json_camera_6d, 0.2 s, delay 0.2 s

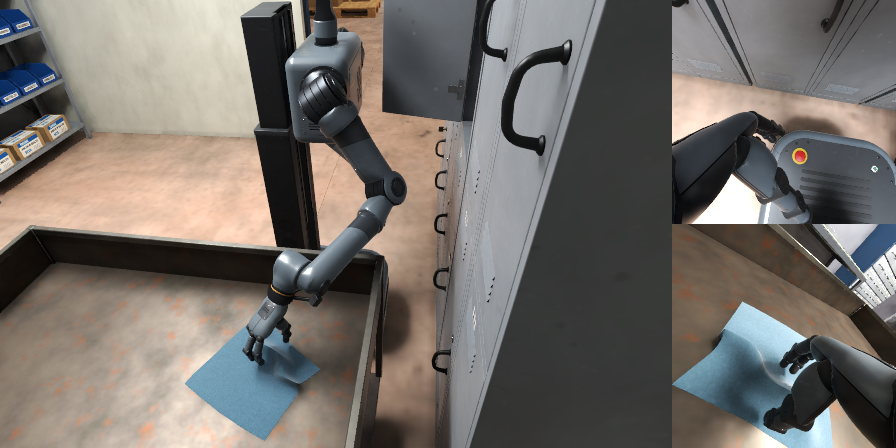R -158 308 1041, 6 78 62, -74 45 -49, 66, tips 17 7 124, 27 88 124, 6 90 125, -13 40 67. L 151 -24 1738, -39 92 -1, -75 -33 -57, 96, tips 17 13 122, 29 -106 123, 6 -107 125, -18 -107 121. Camera 1501, -6 -79 -62
{"right": {"position": [-0.158, 0.308, 1.041], "rotation": [0.665, 0.430, -0.611, -0.745, 0.448, -0.495], "gripper": 0.066, "thumb": [0.017, 0.007, 0.124], "index": [0.027, 0.088, 0.124], "middle": [0.006, 0.090, 0.125], "ring": [-0.013, 0.040, 0.067]}, "left": {"position": [0.151, -0.024, 1.738], "rotation": [0.531, 0.217, -0.819, -0.750, -0.330, -0.573], "gripper": 0.096, "thumb": [0.017, 0.013, 0.122], "index": [0.029, -0.106, 0.123], "middle": [0.006, -0.107, 0.125], "ring": [-0.018, -0.107, 0.121]}}

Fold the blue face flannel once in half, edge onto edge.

{"right": {"position": [-0.167, 0.298, 1.042], "rotation": [0.705, 0.400, -0.585, -0.706, 0.474, -0.527], "gripper": 0.050, "thumb": [0.017, 0.014, 0.124], "index": [0.027, 0.078, 0.125], "middle": [0.006, 0.082, 0.124], "ring": [-0.013, 0.040, 0.068]}, "left": {"position": [0.151, -0.024, 1.738], "rotation": [0.531, 0.216, -0.819, -0.750, -0.330, -0.573], "gripper": 0.096, "thumb": [0.017, 0.013, 0.122], "index": [0.029, -0.106, 0.123], "middle": [0.006, -0.107, 0.125], "ring": [-0.018, -0.107, 0.121]}}
